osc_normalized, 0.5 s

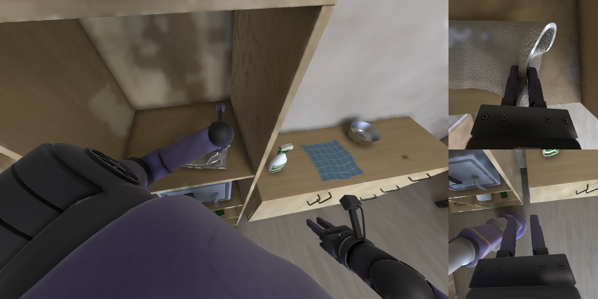R 272 -124 1300, 43 44 -79, 71 -71 0, 20. L 335 250 1318, 38 36 -85, 48 -86 -15, 14. Head 35 55. Camera 74 41 1748, 47 33 -82, 57 -82 0

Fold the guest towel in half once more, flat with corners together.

[-0.001, 0.002, 0.000, 0.000, 0.000, 0.000, 0.42, -0.017, 0.009, 0.068, 0.016, -0.021, -0.011, 0.78, 0.000, 0.000]
